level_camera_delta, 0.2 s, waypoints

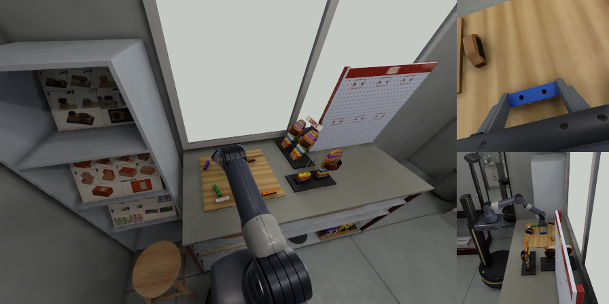R 74 816 676, 60 79 14, 23 0 -97, 73. Base. Head -12 43. Camera 843, 0 68 73, 100 0 0

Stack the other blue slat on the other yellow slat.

R501467500500500500489
